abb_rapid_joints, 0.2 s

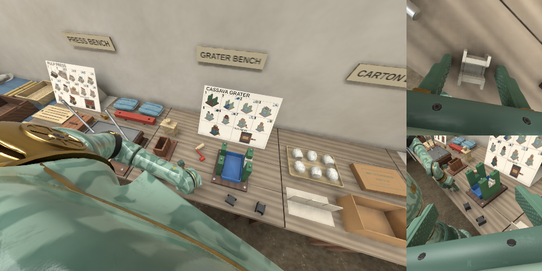R joints -23 64 29 115 -71 85 -94, 340 -312 1148, 21 91 -35, 97 -24 -5, 110. L joints 27 45 -85 115 46 -98 -25, 255 221 777, 19 18 -96, 71 -71 0, 62. Torso joints 423. Base. Camera 103 41 1454, 52 34 -79, 55 -84 0
T_ROB_R: MoveAbsJ [-22.9,63.9,29.5,114.9,-71.1,85.3,-93.6], vmax, fine, tool0;
T_ROB_R: g_MoveTo 110.0;
T_ROB_L: MoveAbsJ [27.2,44.9,-84.7,114.5,45.5,-98.4,-24.9], vmax, fine, tool0;
T_ROB_L: g_MoveTo 62.5;
Set_torso [423.3];
Set_base [0.0,0.0,0.0];

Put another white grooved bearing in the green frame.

T_ROB_L: MoveAbsJ [27.2,44.9,-84.6,114.4,45.6,-98.4,-24.7], vmax, fine, tool0;
T_ROB_L: g_MoveTo 25.2;
Set_base [0.2,0.1,0.0];
